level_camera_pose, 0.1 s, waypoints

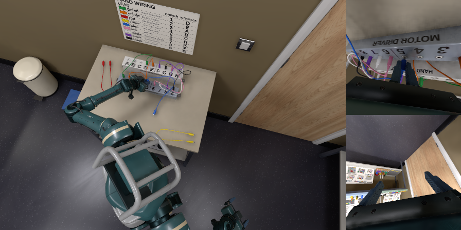R 379 1245 -45, 63 71 33, -47 0 88, 110. L -126 1272 707, 48 71 52, -74 0 68, 12. Base. Camera 1344, 3 93 35, 100 -3 0
R595811239563571533453500588110 L469818427548571552426500568012 B500500500

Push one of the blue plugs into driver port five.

R595811239562571533453500588110 L469819427548571552426500568000
